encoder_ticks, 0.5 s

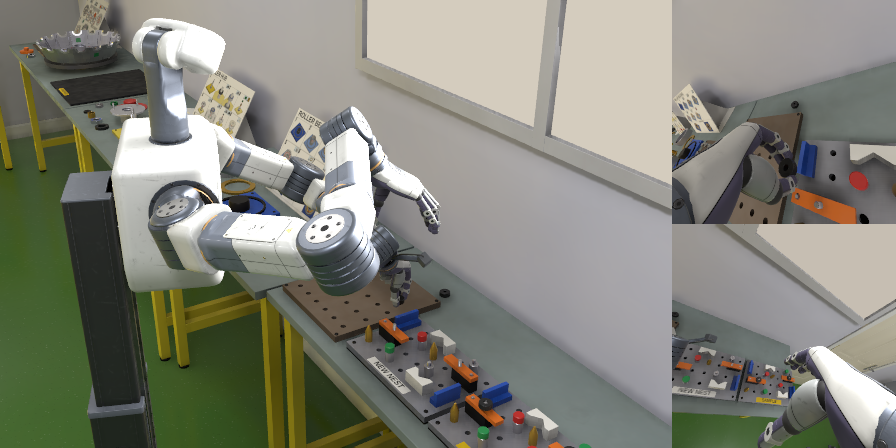R joints 108 50 -81 128 -103 93 -103, 461 -150 454, 0 0 -100, 100 0 0, 96, tips 15 -12 123, 21 106 124, 4 106 125, -13 107 122, -28 104 102. L joints 56 27 -83 94 28 -106 124, 541 157 101, 2 1 -100, -52 -85 -2, 21, tips 15 -28 124, 24 -64 125, 6 -65 125, -10 -43 56, -22 -42 51. Torso joints 887. Base. Camera 133 -1459 1126, 14 88 -44, 99 -16 -1
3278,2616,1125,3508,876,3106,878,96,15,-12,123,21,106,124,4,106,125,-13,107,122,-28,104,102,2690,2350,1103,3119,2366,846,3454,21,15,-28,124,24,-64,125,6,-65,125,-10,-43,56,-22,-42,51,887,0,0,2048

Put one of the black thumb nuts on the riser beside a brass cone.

3278,2615,1125,3509,876,3107,879,96,15,-12,123,21,106,124,4,106,125,-13,107,122,-28,104,102,2652,2250,1122,3054,2360,772,3543,6,15,-35,122,23,-61,124,6,-62,123,-10,-43,56,-22,-42,50,887,0,0,2048
